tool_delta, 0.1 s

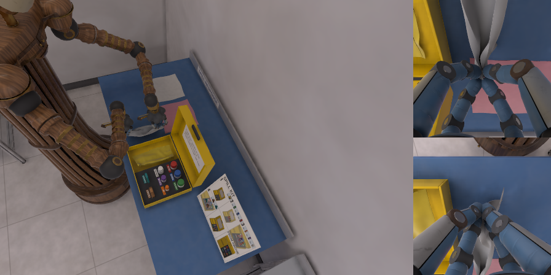R -374 1465 836, 0 100 0, 37 0 93, 6, tips 0 -10 183, 9 1 183, 0 15 181, -11 0 184. L -157 1469 928, 13 99 6, -92 10 37, 9, tips 0 16 177, 15 0 177, -1 -12 176, -11 -1 175. Base. Camera 2392, 10 86 49, 99 -11 0

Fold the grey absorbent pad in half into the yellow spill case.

R485489503499502500494t500514492i483500491m500485492r518501491 L513487503500498500491t500498499i494500497m501504498r502500499 B500500500
